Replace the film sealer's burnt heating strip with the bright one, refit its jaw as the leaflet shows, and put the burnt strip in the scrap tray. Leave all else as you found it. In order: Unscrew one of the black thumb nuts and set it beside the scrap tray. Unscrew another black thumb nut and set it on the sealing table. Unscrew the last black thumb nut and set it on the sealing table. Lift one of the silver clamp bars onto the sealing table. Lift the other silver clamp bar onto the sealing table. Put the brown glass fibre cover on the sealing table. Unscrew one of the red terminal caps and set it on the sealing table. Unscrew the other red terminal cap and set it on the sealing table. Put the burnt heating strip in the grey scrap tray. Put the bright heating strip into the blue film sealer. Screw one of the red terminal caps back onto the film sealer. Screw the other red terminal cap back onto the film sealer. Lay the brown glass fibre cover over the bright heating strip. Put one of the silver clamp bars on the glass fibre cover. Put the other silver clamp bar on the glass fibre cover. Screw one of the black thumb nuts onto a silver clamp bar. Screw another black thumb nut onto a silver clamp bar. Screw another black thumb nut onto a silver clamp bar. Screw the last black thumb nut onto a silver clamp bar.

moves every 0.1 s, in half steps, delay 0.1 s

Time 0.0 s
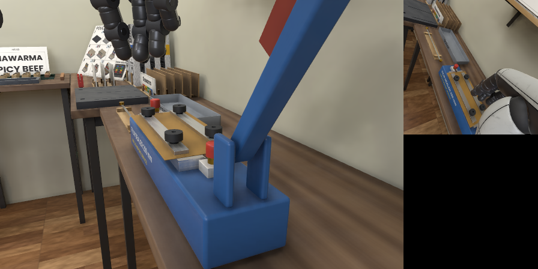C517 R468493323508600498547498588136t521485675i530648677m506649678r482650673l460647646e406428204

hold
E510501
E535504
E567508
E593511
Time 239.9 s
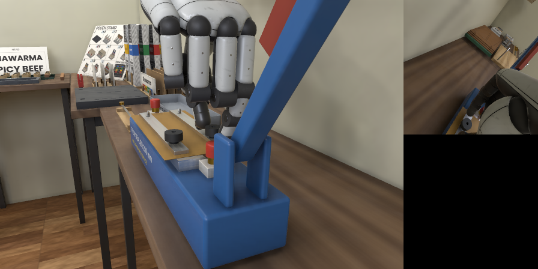C517 R506517346496600495553498415018t522539677i522594678m509562605r486557594l470556584e384459337

hold
hold
Rt500503500i500497500
Rt500505500i500494500
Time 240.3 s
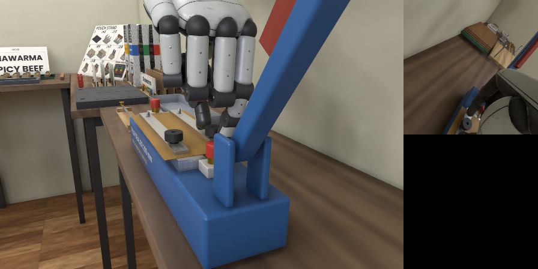C517 R506517346494600495549498413017t522539677i522594678m509562605r486557594l470556584e387459338

Rt500505500i500494500
Rt499505500i500494500
Rt499504500i500494500
Rt500505500i500498500
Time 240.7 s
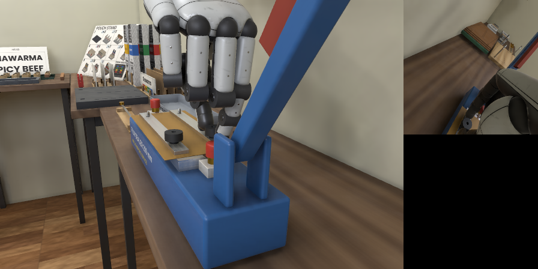C517 R506517346494600495549498413008t521545677i522588679m509562605r486557594l470556584e387459338

Rt500502499i500496498
Rt501506498i501492497m500500497r500501497l500500498
Rt501509497i502488497m500499495r500500496l501500496
Rt501510497i502489497r500500496l501501496
R498498500500498500500m500500495r500500496l501501496
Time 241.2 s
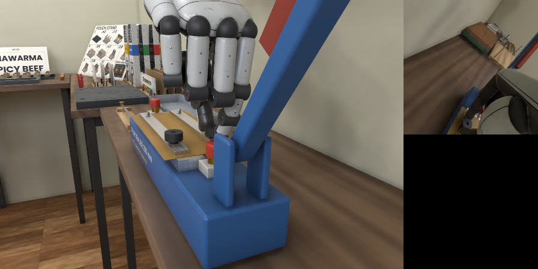C517 R506517346494600495549498413006t521547676i522586678m509561602r486557590l470556581e387460338

R498498500500482500500m500500495r500500496l501501497
R498498500500460500500m500500496r500501496l500501497
R498498500502434498500m500500496r500501496l500501497
R496498499502414498500m500500496r500501496l500501497
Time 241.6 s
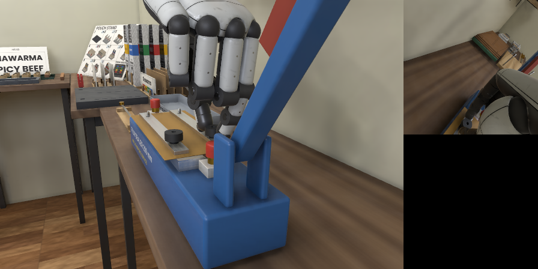C517 R506517346494600493566498425005t522547676i522586678m509561597r486558585l470557577e383459336

R496498499502416498500m500500496r499501496l500501497
R498498500503430496500m500500496r499501497l500501497
R498498500503438496500
R496498499503440496500t499508498m500502498r500502498l500501499
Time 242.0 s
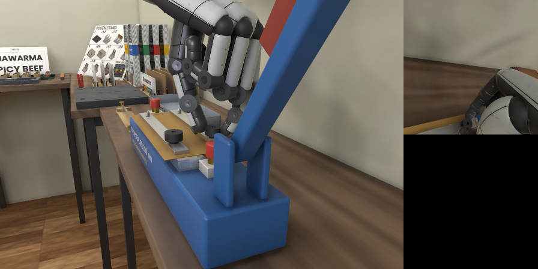C517 R504517346499600492597499474005t522547676i522586678m510562591r486559581l469559573e371458332

R496498499502444498500
R498498498502444498500
R498498498502444498500
R498498498502446498500
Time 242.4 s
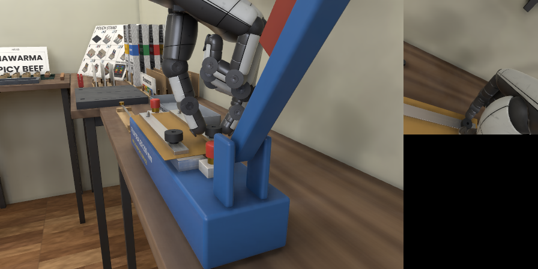C517 R503517346503600492599499517006t522547676i522586678m510563590r486560580l469560572e370458332

R498498500502446498500
R498498500502444500500
R498498500502438500500
R498498500504432503500
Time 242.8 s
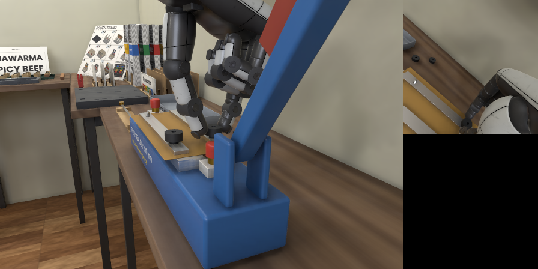C517 R503517345506600493583499556006t522547676i522586678m510564590r486560580l469560572e375458332

R498498498504430503500
R500498498502426502500
R498498500502420502500
R498500500502424502500
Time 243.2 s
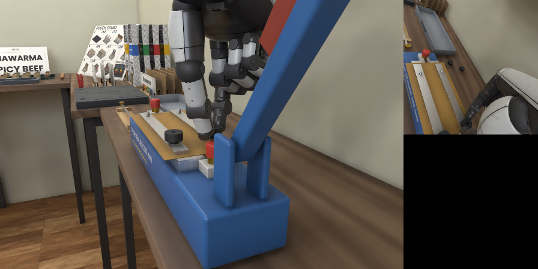C517 R503517344509600497542499591006t522547676i522586678m510564590r486560580l469560572e390460329

R500500500501436504500
R500500500501456504500
R500500500501478504500
hold
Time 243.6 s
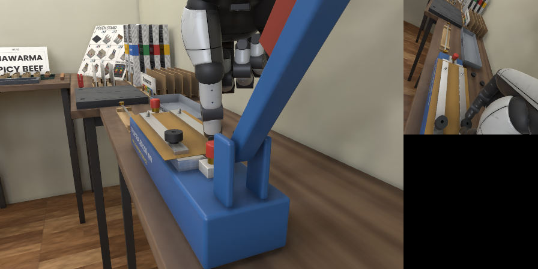C517 R503517343509600501502498600006t522547676i522585678m510564590r486560580l469560572e405465327

Rt499507498i501492498m500501499r499501499
Rt499504499i500495499r499501500
Rt499503499i500496499m500499502r500500502l501499502
Rt499502499m500499502
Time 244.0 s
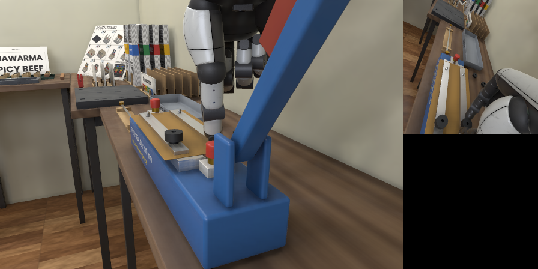C517 R503517343508600502501498600007t522547676i522586678m510564589r485561580l469560572e407466327

Rt500501500i501498500m500500501r500500499l500499500
Rt500501500i501500500m500501498l500501498
Rt500499500i500501500
Rt500499500i499502500
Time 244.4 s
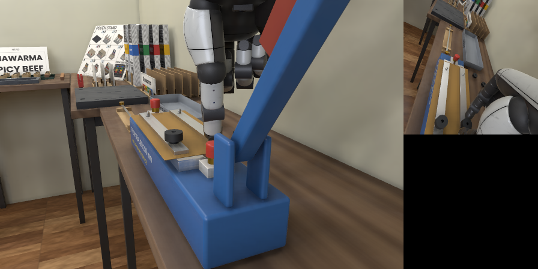C517 R503517343508600502501498600008t522546677i523586679m510564589r486560580l469559572e407466327

Rt500498500i499503500
Rt500495500i499506500m500500502r500500501l500499502
Rt500494500i500506500m500499507r500500505l500500504
Rt500496500i500504500m500496508r500498505l501498504
Rm499500507r500497509l501497507
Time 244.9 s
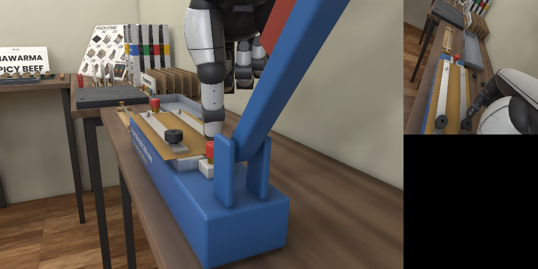C517 R503517343508600502501498600016t522541677i522592678m510563592r486560582l468559574e407466327

Rm499501506r500498507l501498505
Rm499501506r500501505l500500504
R498498500500502500500m500500503r500500503l500500502
R498498500500518500500m500500503r500500503l500500502
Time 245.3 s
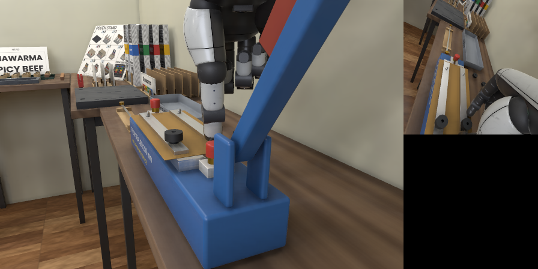C517 R503517343508600502501498600018t522539676i522594679m509562601r486558591l469557581e407466327

R498498502500540500500m500500503r500499502
R498498500500562498500l501499502
R498496500500578498500m500500502
R498496500501582496500
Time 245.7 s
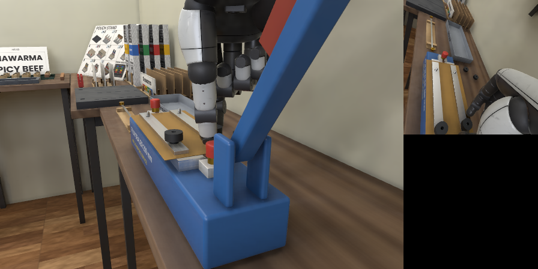C517 R503517343506600499529499596018t522539676i522594679m509562604r486557593l469556583e399462328

R498496502499576496500
R498496500499572496500
R498496502499568496500
R498498500499560496500
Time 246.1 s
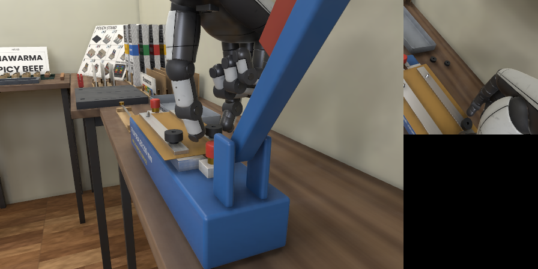C517 R503517344504600496576499565018t522539677i522594679m509562605r486557593l470556584e381458331

R500498500499556496500
R500498500498556498500
R500498502498556500500
R500498502496556497500
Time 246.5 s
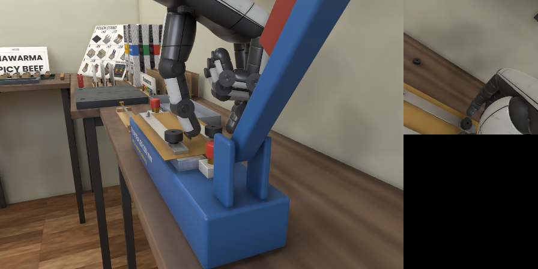C517 R503517345503600494597499526018t522539677i522594679m509562605r486557593l470556584e371458332

R500498500496556497500
R500496500498556500500
R500498500498560500500
R500500500498562500500
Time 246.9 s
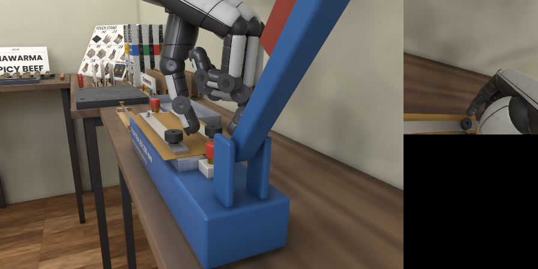C517 R504517346500600493599499483018t522539677i522594679m509562605r486557593l470556584e369458332

R500500502498570500500
R502500502498584502500
R502498500496582501500
R502500500497568504500
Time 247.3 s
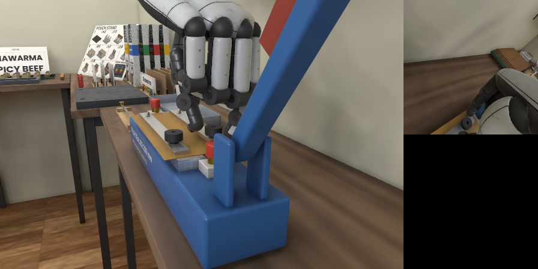C517 R505517346497600495576499435018t522539677i522594679m509562605r486557593l470556584e377458334

R500500500497544504500
hold
hold
R498500500500500502500
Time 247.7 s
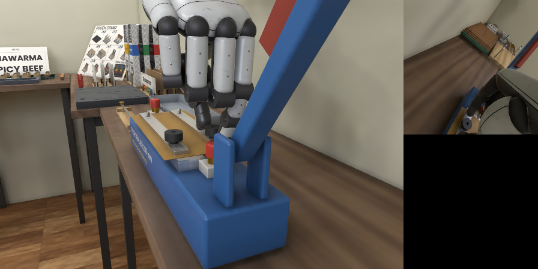C517 R506517346495600495549498413018t522539677i522594679m509562605r486557593l470556584e387459338

hold
R500498500t500505500i500494500
hold
Ri500493499
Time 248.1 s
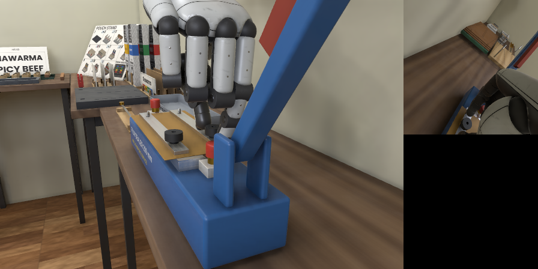C517 R506517346494600495549498413016t522540677i522593679m509562605r486557593l470556584e387459338

Rt499504500i500493499
Ri500497500
Rt500504500i500499500
Rt500502499i500496499
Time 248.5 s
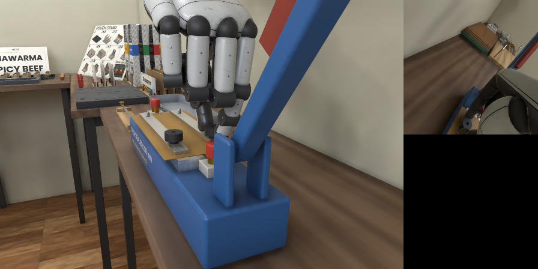C517 R506517346494600494549498413008t521545677i522587678m509562605r486557593l470556584e387460338

Rt500505499i501492498m500500497r500500498l500500498
Rt501508497i502488496m500499495r500500496l501500496
Rt501509498r500500496l501501496
R498498500500488500500m500500495r500500496l501501496
R498498500500468500500m500500495r500500496l501501497
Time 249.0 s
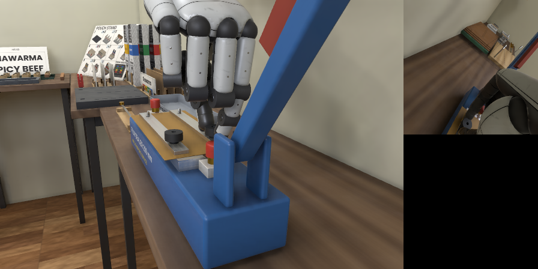C517 R506517346494600494549498413006t522546676i522585678m509562601r486557590l470556581e387460338

R498498500500444500500i501490497m500500496r500501496l500501497
R498498500502420498500m500500496r500501496l500501497
R496498499502412498500m500500496r500501496l500501497
R496498499503422496500m500500496r499501496l500501497
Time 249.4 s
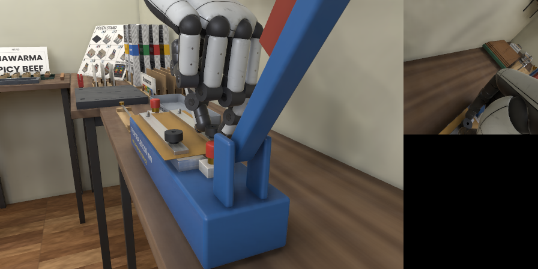C517 R505517346495600492579499438006t522546677i522585678m509562596r486558585l470558576e378458334

R496498501503432496500m500500496l500501497
R496498499503438496500t499508497m500501497r499502498
R498498500502442498500
R498498498502444498500t499507498m500502498r500502499l500500499
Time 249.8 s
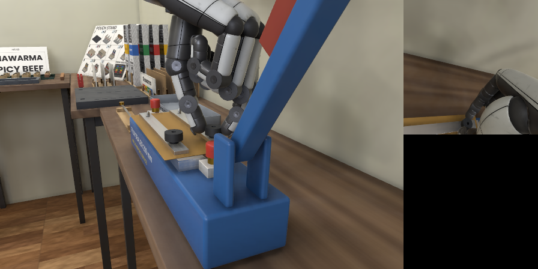C517 R504517346500600491599499487006t522547676i522586678m510563591r486559581l469559573e370458332

R498498498502444498500
R498498498502444498500
R498498500502444498500
R498498500504444499500
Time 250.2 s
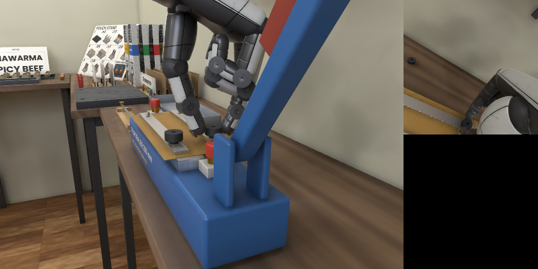C517 R503517346503600492596499529007t522547676i522586678m510565589r486561580l469559572e372458332

R498498498504442501500
R498498498502436500500
R498498498502430500500
R498498500502426502500
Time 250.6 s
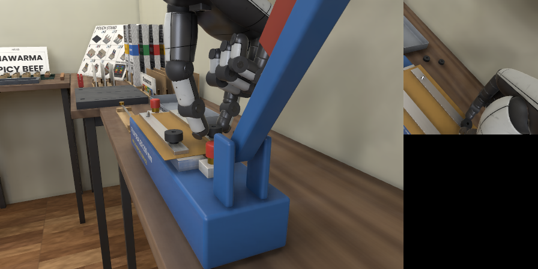C517 R503517345507600494578498563007t522547676i522585678m510564589r486561580l469559572e381458331

R500500500502422502500
R500500500502424502500
R500500498501432504500
R500500498501448504500
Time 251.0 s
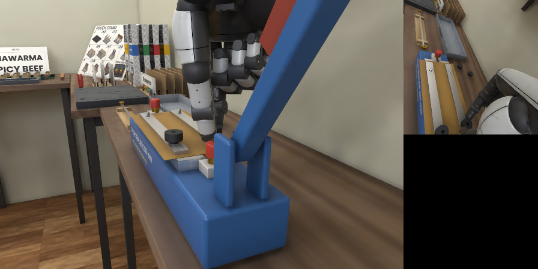C517 R503517343510600499525498597007t522546676i522585678m510564589r486561580l469559572e398462328

R500500500501472504500
hold
hold
Rt499506498i501494498
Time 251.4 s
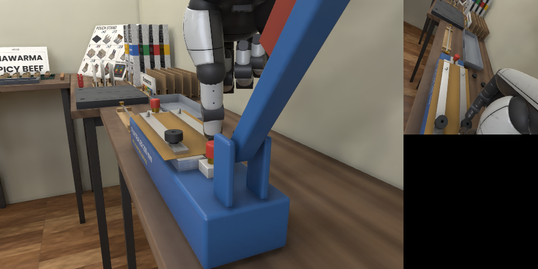C517 R503517343508600502501498600007t522546676i522585678m510564589r486561580l469559572e407466327

Rt500502500i500498500
Rt500499500i500501500
Rt500499500i500501500
Rt500498500i500502500
Rt500498500i500503500
Rt499495500i499506500m500500503r500499502l500499502
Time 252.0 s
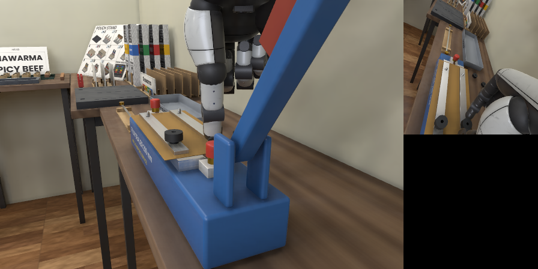C517 R503517343507600502502498600011t522544677i522587678m510564589r486561580l469559572e407466327

Ri499506500m500498507l501498505
Rm499498511r500498508l501498508
Rm499499505r500498506
Rm500500503
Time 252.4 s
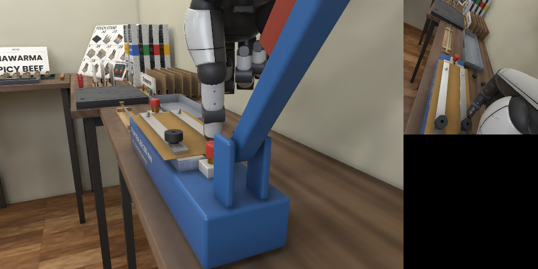C517 R503517343507600502502498600017t522539677i521594678m509562598r486558586l469557579e408466327

Rm500500503r500500503l500500502
R498498500500504500500r500500503l500500502
R498498500500522500500m500500503r500500503l500500502
R498498500500544498500m500500503r500500503l501500502
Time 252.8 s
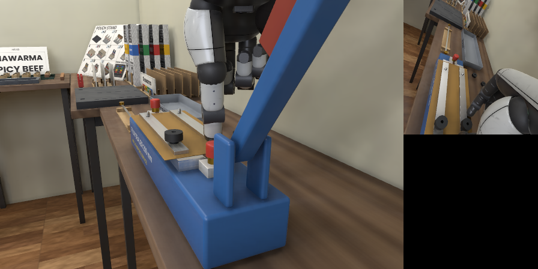C517 R503517343507600502505498600018t522539677i521594678m509562601r486558590l469557582e407466327

R498496500498564498500m500500503r500500503
R498496500498576498500m499500503r500499502l501499501
R498496500501578496500l500499501
R498498500501576496500l500499501
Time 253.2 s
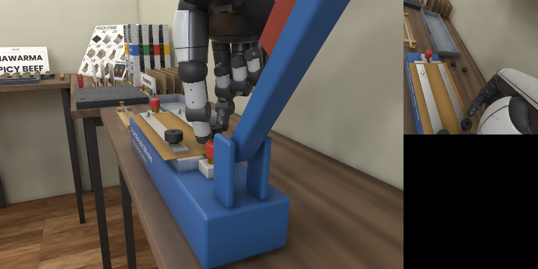C517 R503517344506600497552499586017t522539677i521594678m509561604r486557593l470556584e393461329

R496498499499572496500
R498496502499566496500
R498496500499558496500
R498498500498556498500
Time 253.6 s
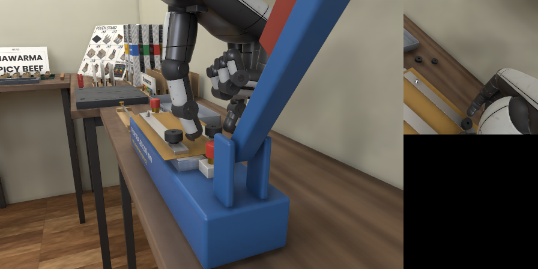C517 R503517345504600495584499554017t522539677i522594678m509561605r486557594l470555584e378458332

R498498500496556497500
R500498502496556497500
R500498502498554498500
R498498502498556500500
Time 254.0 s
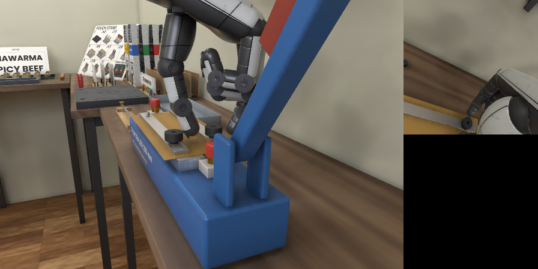C517 R503517346502600493600499509017t522539677i522594678m509561605r486557594l470555584e370458332

R500496500498558500500
R500498500496562499500
R502498500496564499500
R502498502498574500500
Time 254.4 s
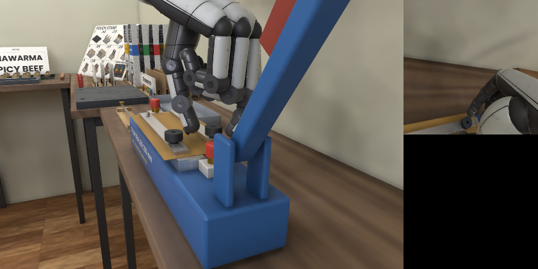C517 R504517346499600493593499464017t522539677i522594678m509561605r486557594l470555584e370458332

R500500500498586502500
R500500500498582502500
R502498502498564502500
R500498500497538504500
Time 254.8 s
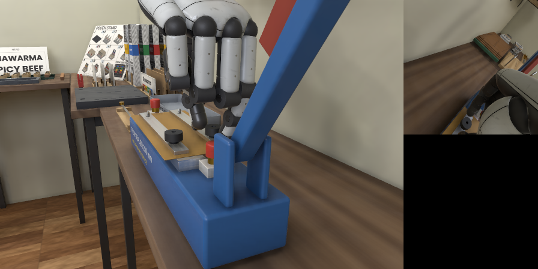C517 R505517346496600495558498419017t522539677i522594678m509561605r486557594l470555584e381458335

R500500500
hold
hold
R498500500500500500500t500504500i500496500
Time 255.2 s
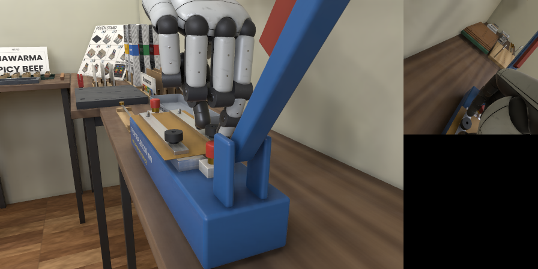C517 R506517346494600495549498413017t522539677i522594678m509561605r486557594l470555584e387459338

Rt500505500i500495500
Rt500505500i500495500
Rt499504500i500494500
Rt499504500i500495500
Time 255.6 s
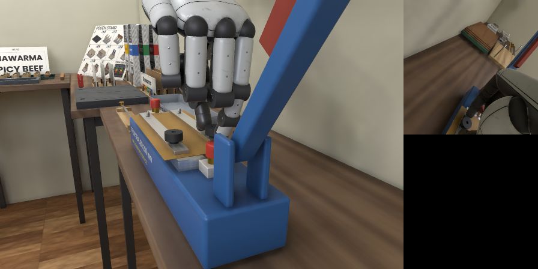C517 R505517346494600495549498413010t522544677i522589678m509561605r486557594l470555584e387459338

Rt500504500i500499500
Rt500501500
Rt501503499i501494498
Rt501506498i502489497m500500496r500501497l501501497
Rt501509497i502487496r500500496l501501496
R500498500500494500500i501488497m500500495r500500496
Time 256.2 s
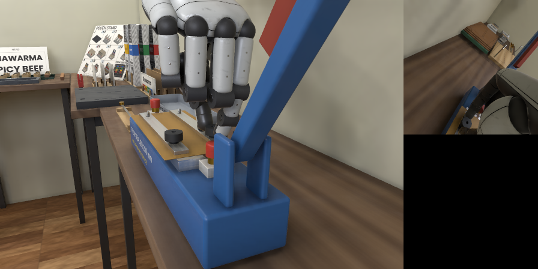C517 R506517346494600495549498413006t521547676i523587678m509562603r486557592l470556583e387459338

R500498500500476500500m500500495r500500496l501501496
R498498500500452500500r500500496
R498498500502426500500m500500496r500501496l500501497
R498498502502414498500t501509498m500500496r500501496l500500497
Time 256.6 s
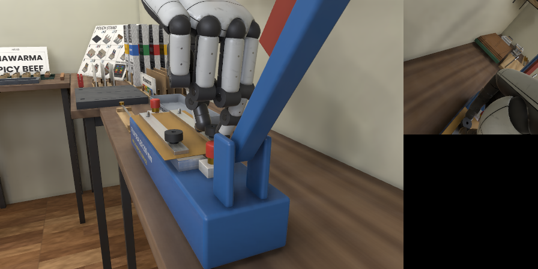C517 R505517346495600493569498428006t521547676i522586678m509562598r486557587l471557578e382459336

R498498502503420496500m500500496r500501496l500501497
R498498502503430496500m500500496r500501496l500501497
R498500502502436498500m500500496l500501497
R498500502502440498500m500501496r499502498l500501498
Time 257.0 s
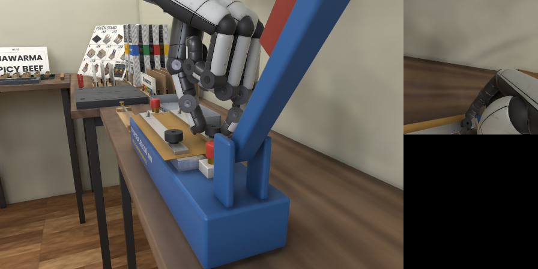C517 R504517346499600491598499478006t520547676i522586678m509563592r486558582l470558574e371458332

R496500499502444498500
R496500499502444498500
R498498500502444498500r500502499
R498498500504444499500
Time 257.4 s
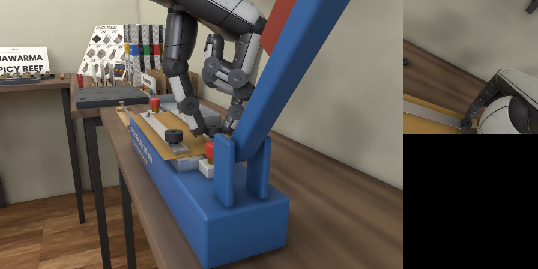C517 R503517346503600491598499521006t520547676i522586678m509564589r486560580l469559573e370458332

R498498500504444501500
R498498500502444500500
R498500500502438500500
R498498500502432502500
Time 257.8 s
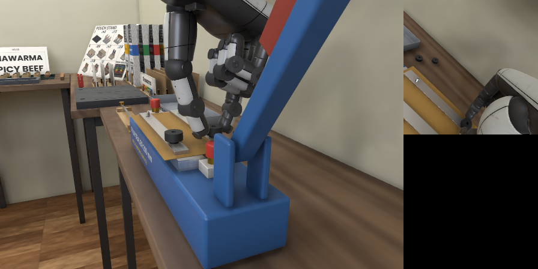C517 R503517345507600494580498560007t520547676i522586678m509564589r486561580l469559572e377458332

R498498500502430502500
R498500500502424502500
R498498500502420502500
R500500500501430504500
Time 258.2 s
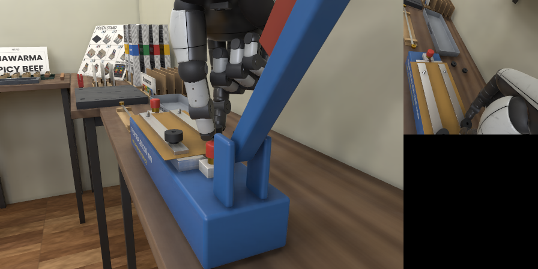C517 R503517343509600498536498593007t520547676i522586678m509564589r486561580l469559572e392460329

R500500500501444504500
R498500500499464504500
R498500500
hold
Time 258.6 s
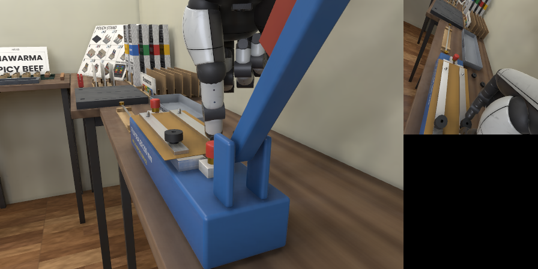C517 R503517343509600502501498600007t521546677i522586678m509564589r486561580l469559572e406465327

Rt502507498i501493498
hold
Rt501504499i500496499m500500501r499500501l500500501
Rt501503499i501497499r500500501
Rt500501500i500499500m499500500r500500499l501500500
Rt500499500i500501500m500500499r500500499l500500499
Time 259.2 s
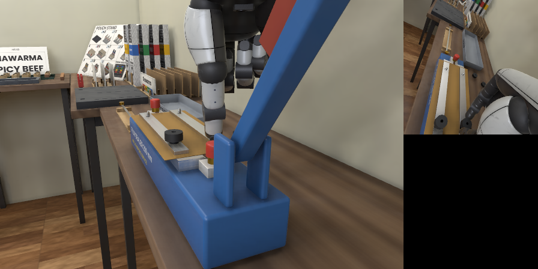C517 R503517343508600501502498600009t521545677i522587679m509564590r486561580l469559573e407466327

Rt500499500r500500499
Rt500498500i499502500
Rt500497500i499502500l501500500
Rt500494500i499507500m500498504r500499502l501499502
Rm500499506r500499505l501497507
Ri500504499m500497508r500496507l501498505
